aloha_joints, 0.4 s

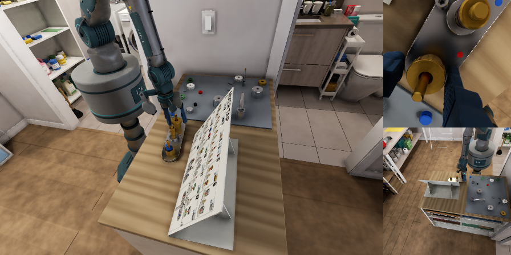R joints 27 43 125 0 13 -140, 406 -194 46, -1 0 -100, -92 -40 1, 54. Torso joints 305. Base. Camera 694 -761 615, -23 68 -70, 97 24 -8
[0.476, 0.743, 2.181, -0.006, 0.226, -2.451, 0.60, 0.305, 0.000, 0.000, 0.000]

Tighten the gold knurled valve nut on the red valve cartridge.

[0.479, 0.747, 2.164, -0.013, 0.234, -2.721, 0.60, 0.305, 0.000, 0.000, 0.000]
